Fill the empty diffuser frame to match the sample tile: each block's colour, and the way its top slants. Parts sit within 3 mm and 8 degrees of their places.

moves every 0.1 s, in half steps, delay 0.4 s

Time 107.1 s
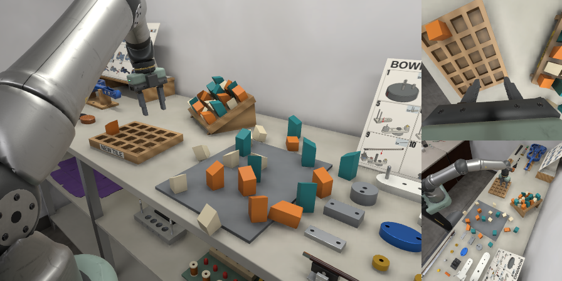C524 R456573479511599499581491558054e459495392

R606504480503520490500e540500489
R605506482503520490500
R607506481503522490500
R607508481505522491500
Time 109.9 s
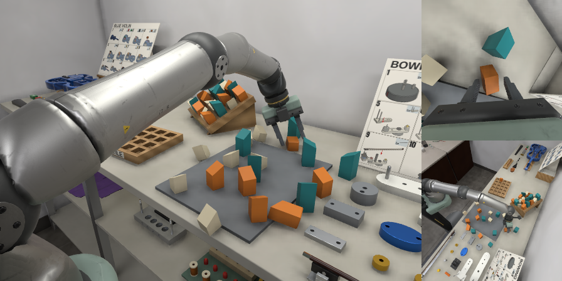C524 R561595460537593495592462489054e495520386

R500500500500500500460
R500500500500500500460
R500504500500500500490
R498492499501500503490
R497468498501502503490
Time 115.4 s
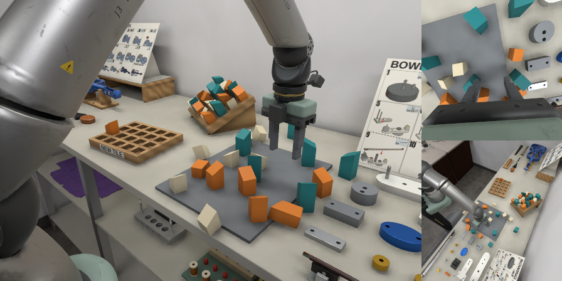C524 R543577404499600500560501420054e494468347

R514508497500504500500
hold
hold
hold
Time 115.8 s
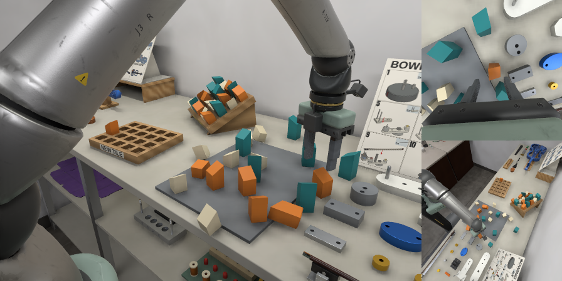C524 R559581398500600500548500412054e502474346

R500514500
R500530500
R500540500
R500540500
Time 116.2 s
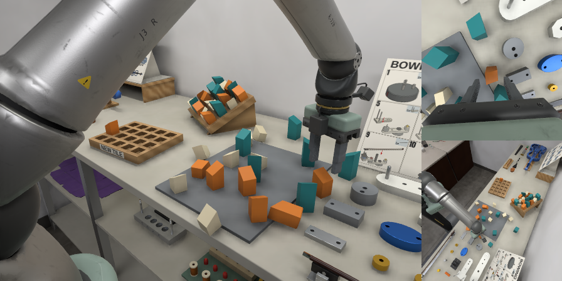C524 R561582397500600500546500411054e503476347

R500532500
R500520500
R500510500
hold
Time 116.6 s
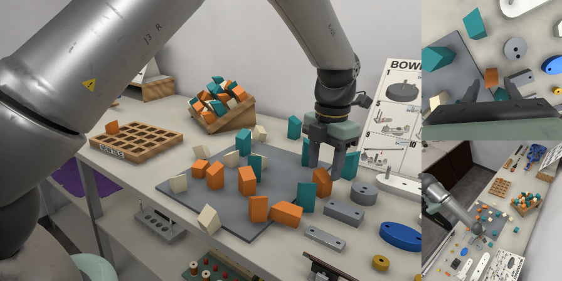C524 R561587397500600500546500411054e505478348

hold
hold
R500500500500500500460
R500500500500500500460
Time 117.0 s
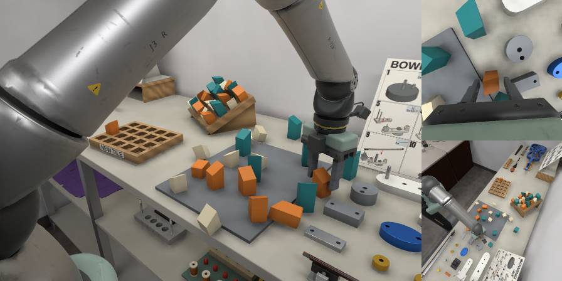C524 R561592397500600500546500411054e506480349

R500500500500500500460
R500500500500500500490
R499486502500500500490
R496464502500498500490
R483442513500496500500
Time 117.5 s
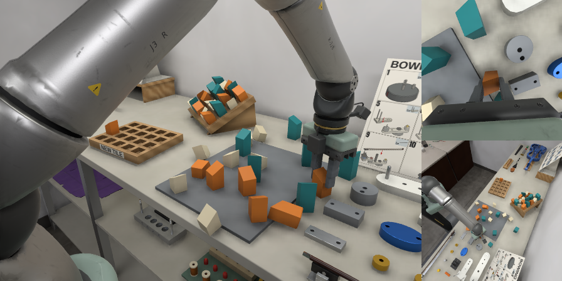C524 R561592397500600500546500411031e506480349

R462432531500492500500
R444436546500490500500
R432448554500490500500
R426460560500490500500
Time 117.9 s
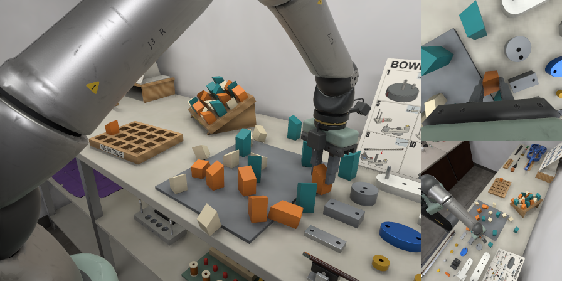C524 R561589397500600500547500411031e505478348

R422468563500490500500
R421476564500490500500e470490519
R420480566499490502500
R420484566499490502500
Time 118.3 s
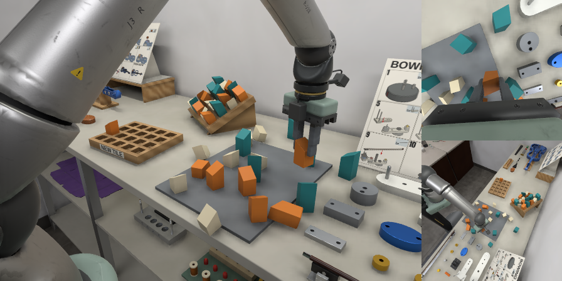C524 R550575407500600500552500415031e496471350

R419488568500490500500
R420490566500490500500
R418492565500490500500
R417494567500490500500
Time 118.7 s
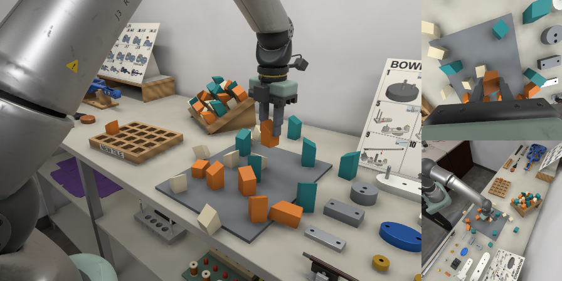C524 R532569421500600500559500419031e488468354

R417496567500490500500
R419498568502490501500
R419500568502490501500e477524538
R417502567500490500500e478528540
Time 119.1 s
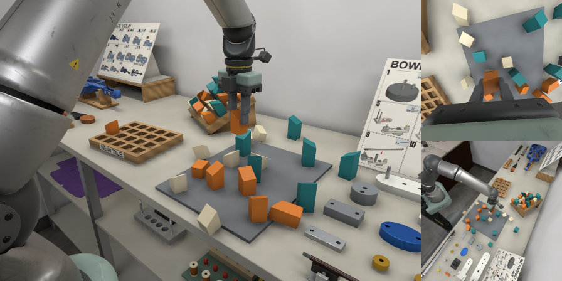C524 R514567436500600500565500424031e481469361

R419506568500488500500
R419506568500488500500
R420508566501490498500
R421512564503490499500
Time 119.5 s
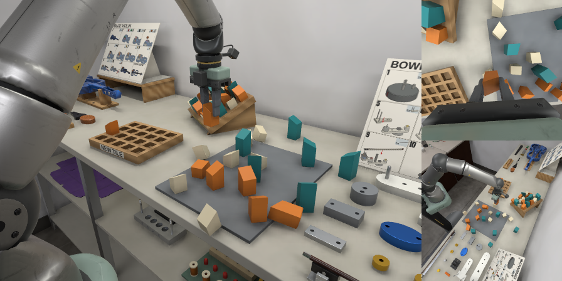C524 R496566451500600500571500429031e475473370

R423514561502490501500
R438516551500492500500
R457516537
R476512520502498501500
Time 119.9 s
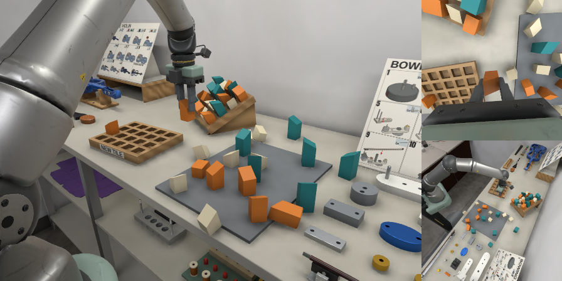C524 R478567466500600500576499435031e468481380

R490506508502498501500
hold
hold
hold
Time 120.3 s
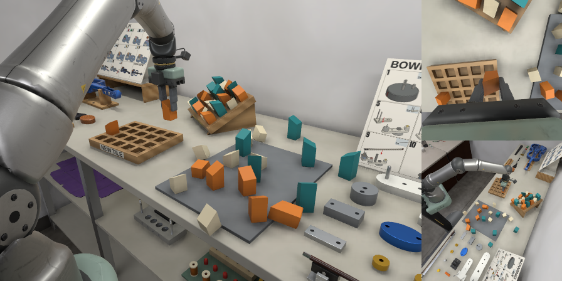C524 R464571477500600500580499440031e461491389

R503524499
R504550498497500501500
R504558498
R500550500
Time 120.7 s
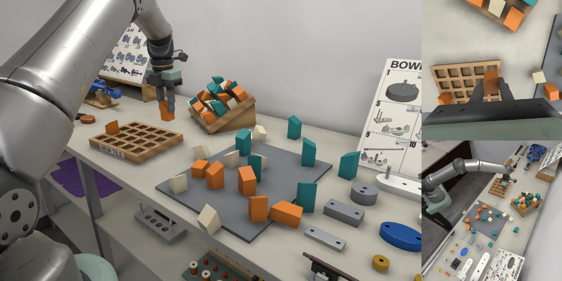C524 R463572478500600500580500440031e460492390

R498538499
R500528500
R500522500
R500520500
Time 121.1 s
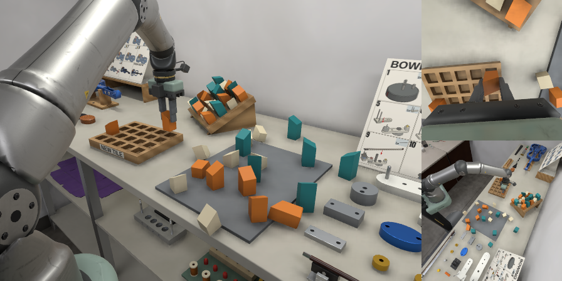C524 R464582477500600499580500440031e461495391

hold
R500502500
hold
hold
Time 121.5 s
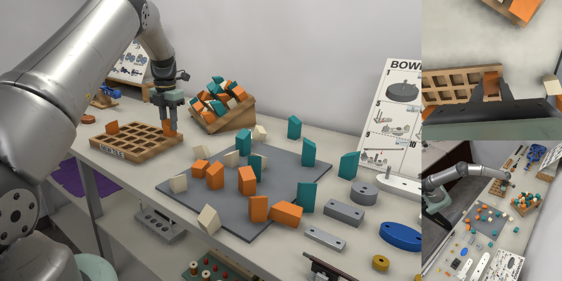C524 R463588478500600499580500440031e461498393

R500502500500500500519
hold
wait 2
R500486500
R500464500
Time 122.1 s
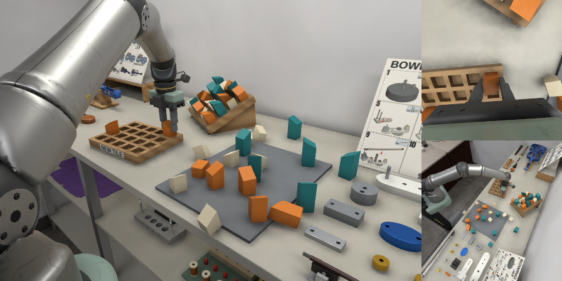C524 R463589478500600499580500440048e461499393

R500442500
R500430500e504476486
R504434493499496497500
R515452479498492492500
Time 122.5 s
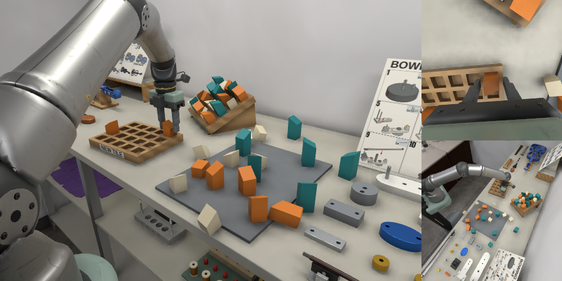C524 R463588478500600499580500440050e461498393

R528474458497486486500
R543492437493480481500
R550504425490478478504
R552516422490476478500
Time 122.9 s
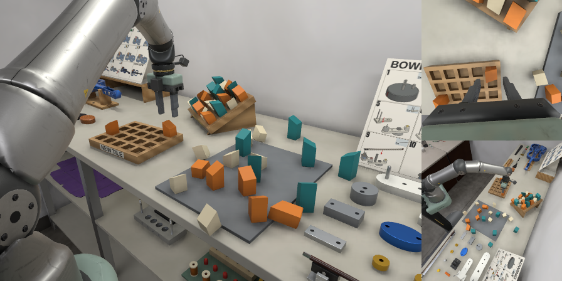C524 R464574477501600499581499441050e461492390

R552524426490476478500
R552532433487478478500
R542532451490482482500
R530528469491488488500
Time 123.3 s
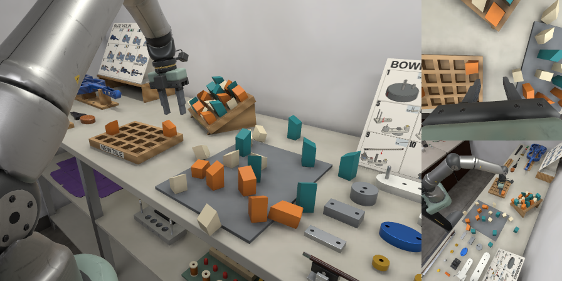C524 R472571464514599496587485453054e460481382

R518518483495492492500
R506510494
hold
R500500500
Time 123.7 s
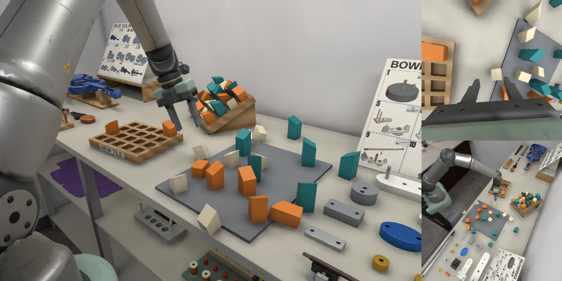C524 R483578450530595492590469470054e459475377

hold
R504510498498500499500e510506503
R510528499
R518544497
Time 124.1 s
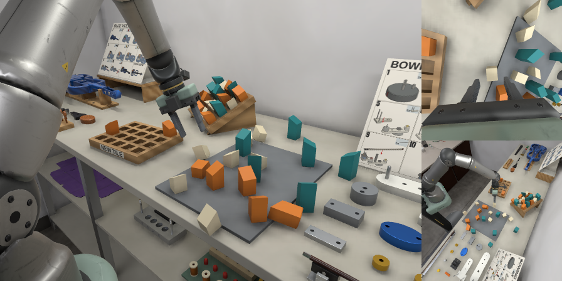C524 R485580448534594491590465474054e459475378

R519552495
R518550494498500499500
R514538497
R507522497
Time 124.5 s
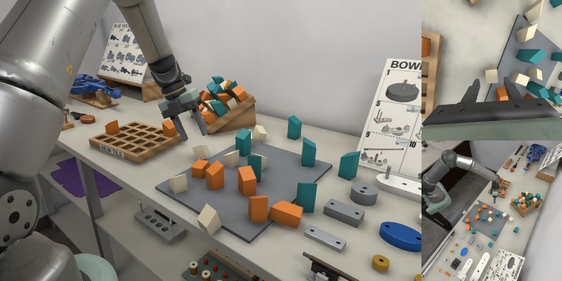C524 R487584448534593491590464474054e461477379

R503508499
hold
R500500500
hold
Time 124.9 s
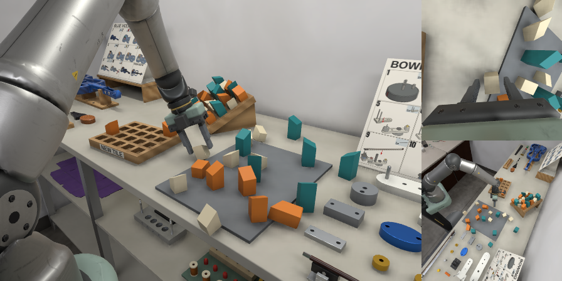C524 R490594447535593490590464475054e462482382

R500500500500500500460
R500500500500500500460
R500500500500500500460
R500500500500500500490
R500488500501502503490
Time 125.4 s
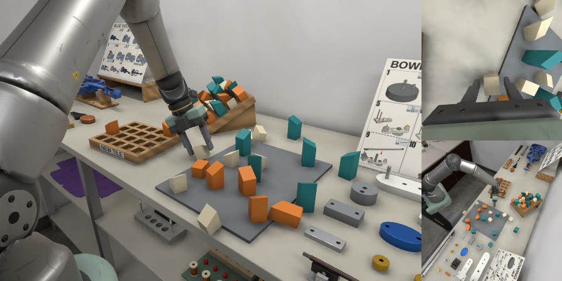C524 R490594446535593490590464475054e462482383

R497464501502504504490
R487440506504506505500
R468424514506510509500
R450424521507512511500
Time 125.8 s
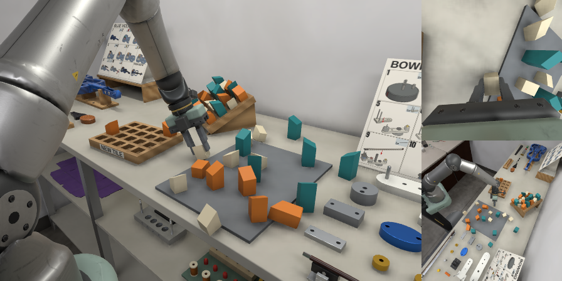C524 R490594446534593490590464474031e462482383

R433434529506512513500
R416452538506514513500
R410466541506514513500
R405478541508514514500e482510515
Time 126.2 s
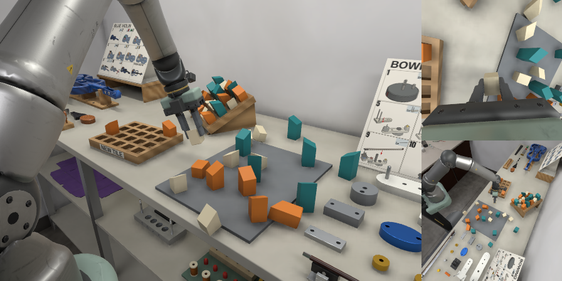C524 R486580449529595492590470467031e462476378

R404488542508514514500e481516519
R403496544506514513500e475524525
R403502544506514513500
R407512542506514513500
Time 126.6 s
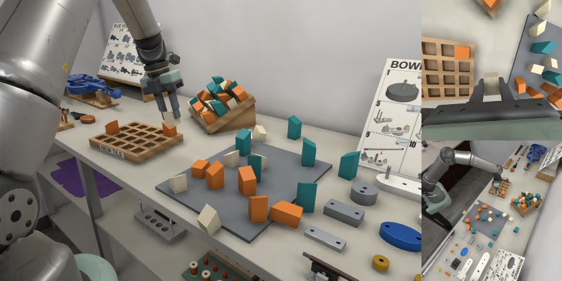C524 R467570457519598494588481457031e457475377

R411518539505514515500
R426520532504510512500
R451520522503508507500
R474516512502504504500
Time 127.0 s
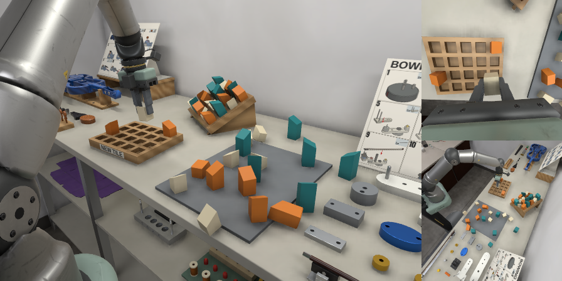C524 R446570466508600498584492447031e452479383

R488508504
hold
hold
hold
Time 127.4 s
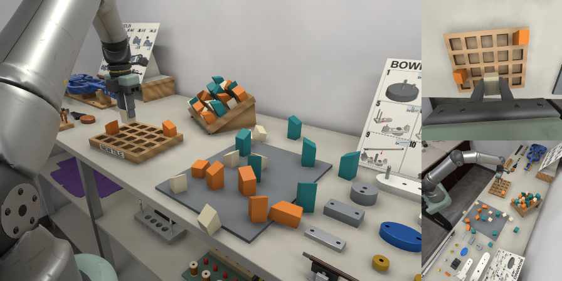C524 R432574473501600500580499440031e446486388

R503524499
R503550499499500502500
R502560501
R502552501
R500538500
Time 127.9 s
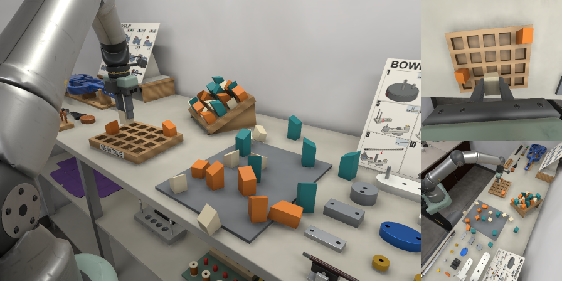C524 R431575473500600500580500441031e446487388

R500526500
R500522500
R500518500
R500510500
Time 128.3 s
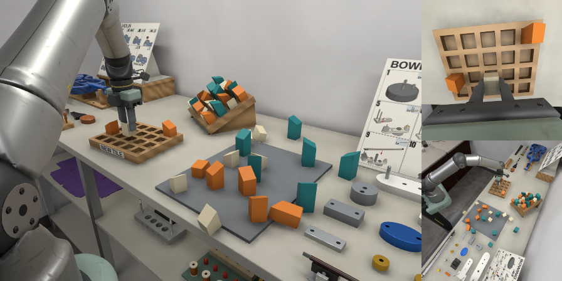C524 R431586473500600499580500441031e446492391

hold
hold
R500502500500500500519
hold
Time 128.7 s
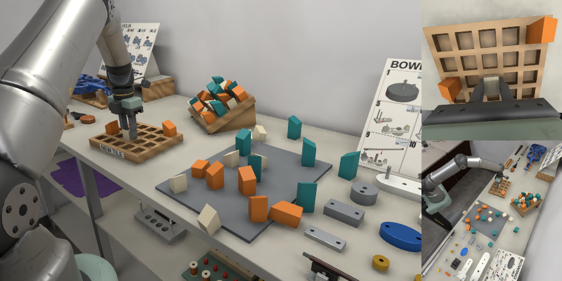C524 R431591473500600500580500441031e446494393

hold
hold
R500486500
R500462500
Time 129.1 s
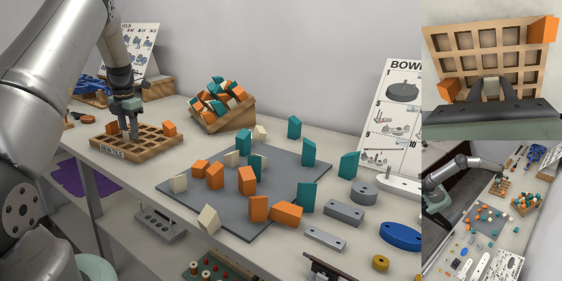C524 R431592473500600500580500441050e446494393

R502446497500502500500
R504444493
R517454475500506500500e516460474
R534466448500510500500e527442460
